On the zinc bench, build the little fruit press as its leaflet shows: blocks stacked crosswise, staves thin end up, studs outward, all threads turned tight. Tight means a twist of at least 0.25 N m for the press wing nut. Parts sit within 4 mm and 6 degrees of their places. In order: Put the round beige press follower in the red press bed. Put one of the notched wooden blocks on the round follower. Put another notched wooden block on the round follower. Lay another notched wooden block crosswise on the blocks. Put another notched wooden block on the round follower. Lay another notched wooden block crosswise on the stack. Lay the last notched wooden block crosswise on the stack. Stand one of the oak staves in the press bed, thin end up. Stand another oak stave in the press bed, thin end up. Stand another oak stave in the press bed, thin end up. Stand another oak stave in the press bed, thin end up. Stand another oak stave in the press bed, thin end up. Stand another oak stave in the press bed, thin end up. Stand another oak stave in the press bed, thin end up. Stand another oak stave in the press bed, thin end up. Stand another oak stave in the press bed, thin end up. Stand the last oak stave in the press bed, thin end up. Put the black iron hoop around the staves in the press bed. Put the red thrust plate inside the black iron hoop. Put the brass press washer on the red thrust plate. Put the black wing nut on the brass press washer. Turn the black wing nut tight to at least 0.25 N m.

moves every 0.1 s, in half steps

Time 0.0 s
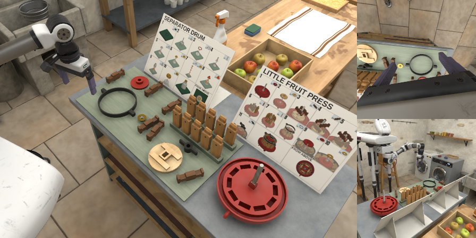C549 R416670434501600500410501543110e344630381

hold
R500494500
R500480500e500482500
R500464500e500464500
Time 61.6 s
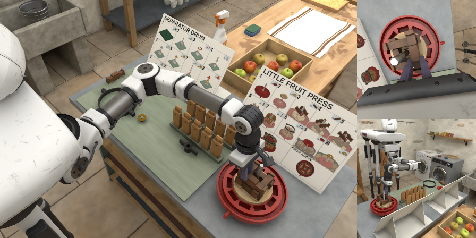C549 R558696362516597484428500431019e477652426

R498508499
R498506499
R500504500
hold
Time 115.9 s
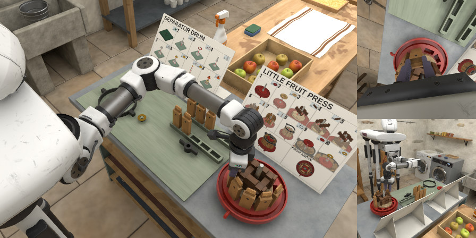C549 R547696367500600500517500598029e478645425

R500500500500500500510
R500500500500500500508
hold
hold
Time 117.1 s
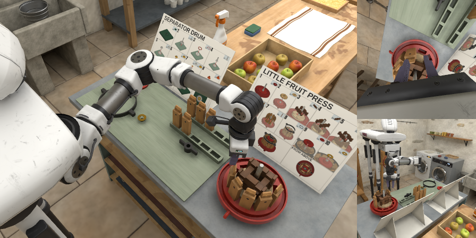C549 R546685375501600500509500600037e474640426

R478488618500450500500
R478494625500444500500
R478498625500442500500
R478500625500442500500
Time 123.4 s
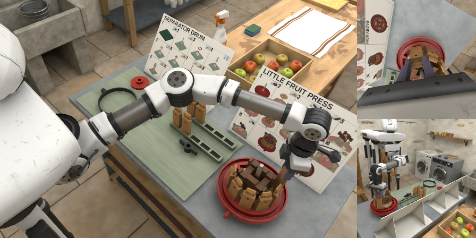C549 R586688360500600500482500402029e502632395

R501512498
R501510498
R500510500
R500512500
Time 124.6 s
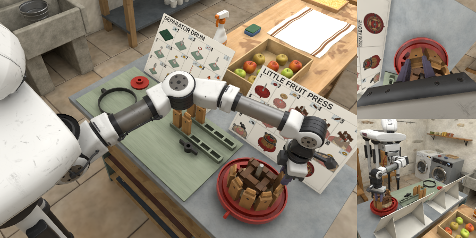C549 R587695360500600500482500402029e503636395

hold
hold
R500500500500500500510
R500500500500500500508
hold
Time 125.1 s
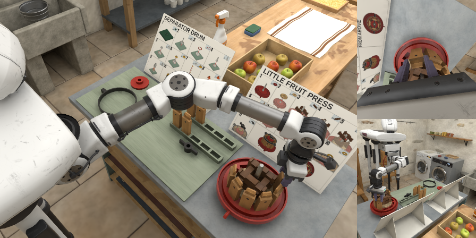C549 R587696360500600500482500402039e503636395

hold
R500498500
R500482500
R499460502
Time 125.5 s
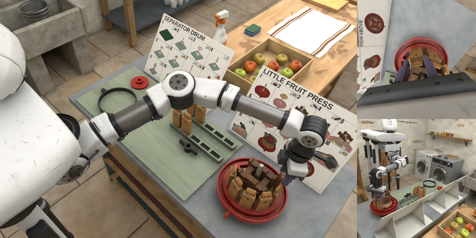C549 R587693360500600500482500402037e503635395

R494440505
R485428514500496500500
R458430537500486500500
R431440561500476500500e434446563
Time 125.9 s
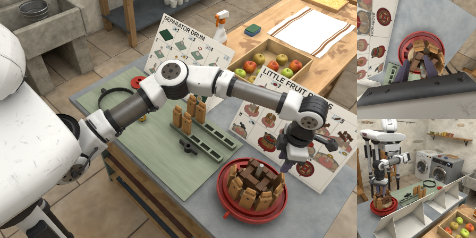C549 R581679365500600500489500401037e499628398

R412456580500468500500e420466583
R406470585499464502500e412486587
R405484586499464502500e409500584
R405490586499464502500e405508579
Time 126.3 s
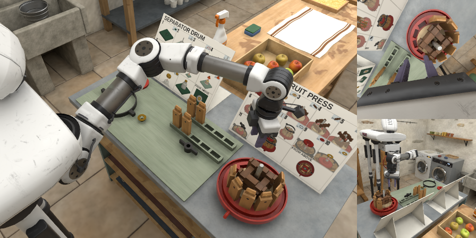C549 R561673383501600500514500401037e480623416

R402496587500464500500e399508570
R401500589499462502500
R402504587499462502500
R402506587499464502500
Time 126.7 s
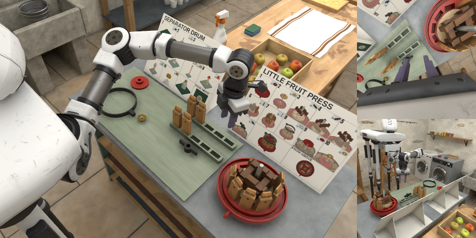C549 R541673401501600500540499408037e458623429

R402512587500464503500
R403518585500464503500
R405528582500464500500
R411540578500466500500
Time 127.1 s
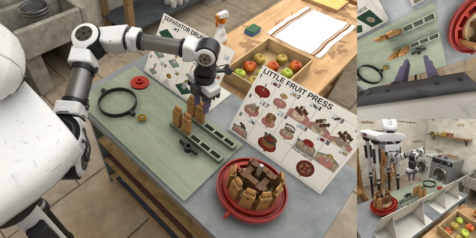C549 R521678420501600500563499422037e434623435

R428558564500472500500
R449572547500482500500
R472566524499492502500
R490548507
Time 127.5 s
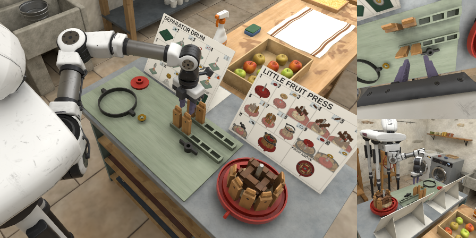C549 R511691428500600499571499430037e421629437

R500524500
R500508500
hold
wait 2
R500514500
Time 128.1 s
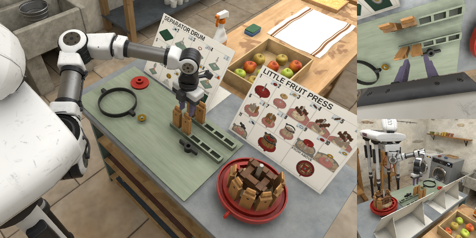C549 R511693428500600499571499430037e421630437

R501526498
R501532498
R501530498501500498500
R500526500
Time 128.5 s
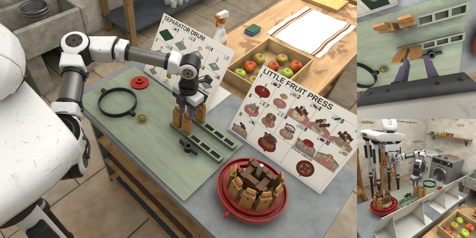C549 R512699428500600500571499430037e421633438

R499520502
hold
R500504500
hold
R500500500
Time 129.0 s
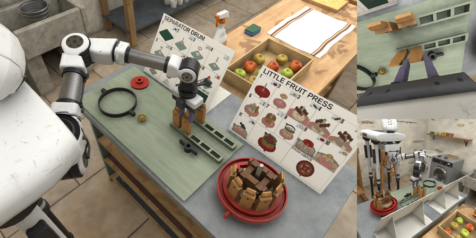C549 R512702428501600500571499430037e421634438

hold
hold
R500500500500500500463
hold
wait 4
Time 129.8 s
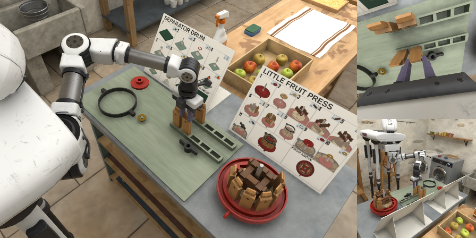C549 R512702428501600500571499430029e421634438

R500488500
R500470500
R504448498500502500500e501482496
R509432491500508500500e509476494
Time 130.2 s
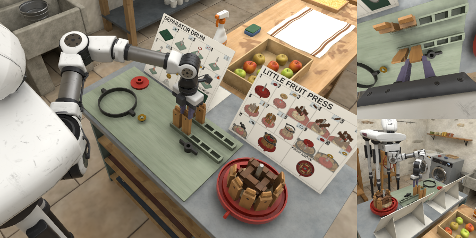C549 R512696428501600500571499429029e421632437

R524430470500528503500e528478496
R548440441500560503500e560484496
R570456417500582500500
R580472407500590500500
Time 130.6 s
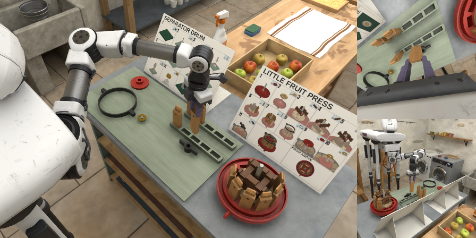C549 R521683417500600500539500408029e432628436

R581484406500592500500
R582492404500594500500
R582496404498594499500
R581500403500592500500
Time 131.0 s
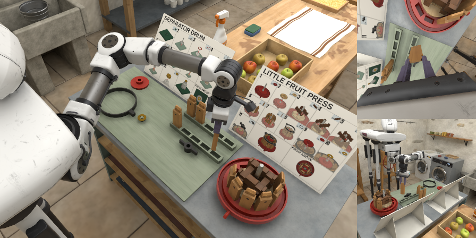C549 R538681396500600500472500404029e455631433

R577506408500582500500
R571512416500568500500
R552520439498544499500
R525528469498520499500
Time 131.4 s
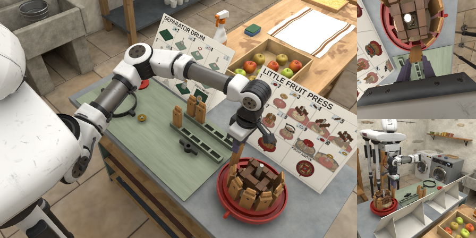C549 R552683379499600500430500429029e475634424

R506526492
R500514500
R500504500
hold
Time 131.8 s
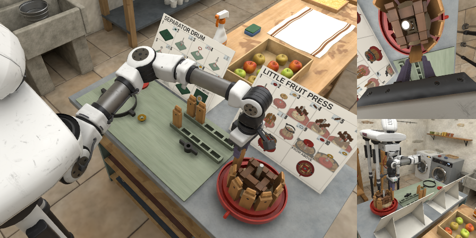C549 R553687378500600500428500431029e476636424

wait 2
R500502500
R498506499
R497510500
R499510502
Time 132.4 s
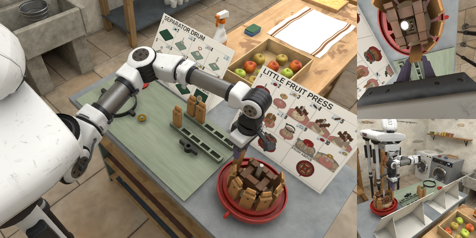C549 R553688378500600500428500431029e475636425

R500510500
R500510500
R500510500
R500510500
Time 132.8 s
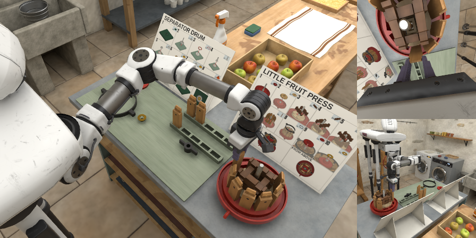C549 R553690378500600499428500430029e475637425

R500510500
R500510500
R500510500
R500510500
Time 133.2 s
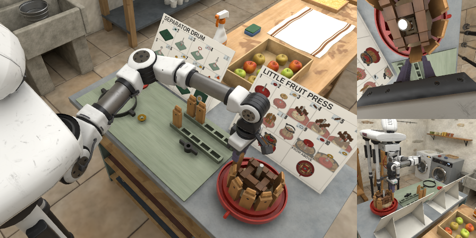C549 R553693378500600500428500430029e476638425

R500510500
R500510500
R500512500
R500512500
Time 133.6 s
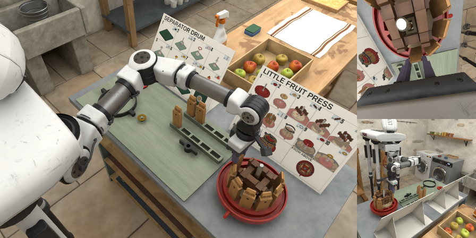C549 R553695378500600500428500430029e476639425

R500508500
hold
hold
R500502500500502500510
R500502500500502500508
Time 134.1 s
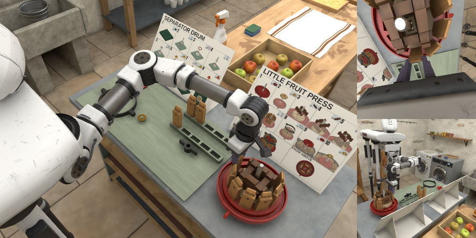C549 R553696378500600500428500431029e476640425

hold
hold
hold
hold
